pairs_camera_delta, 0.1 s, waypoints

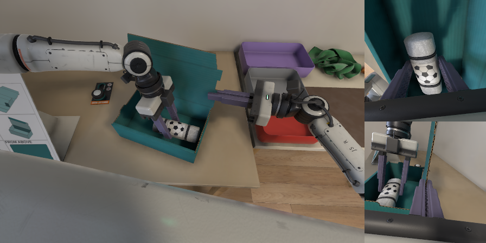R 93 -84 511, -92 -21 33, 35 -80 48, 2. L -36 19 558, 25 61 75, 36 -78 52, 58. Base. Head 12 58. Camera 543, 0 -53 -85

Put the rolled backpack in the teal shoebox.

R: position x=+0 y=+0 z=+0 rotation rx=-0.5 ry=-0.1 rz=+0.0 grip=-2 | L: position x=+0 y=+1 z=+3 rotation rx=+0.1 ry=+0.0 rz=+0.0 grip=-6 | base forward=+1 left=+0 turn_left=+0.0 | head pan=+0.4 tilt=-0.1
